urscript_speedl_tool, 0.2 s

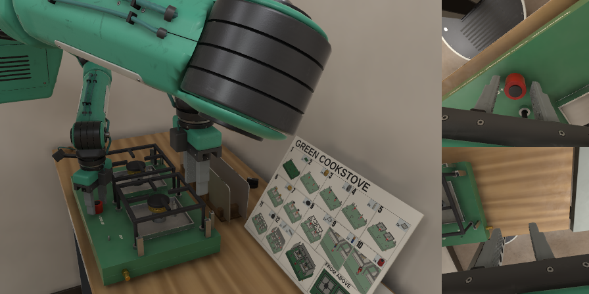R -36 395 686, 0 100 0, 48 0 -88, 40. L -321 634 965, -1 100 1, 32 -1 95, 45. Base. Camera 717, 1 42 91, 100 -3 0

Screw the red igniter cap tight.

speedl(in_tool([0.000, 0.000, 0.000, 0.00, 0.00, 0.00]), a=5) # right
rq_move(163) # right
speedl(in_tool([0.002, 0.002, -0.004, 0.02, 0.03, -1.17]), a=5) # left
rq_move(151) # left
set_base([0.000, 0.000, 0.00])
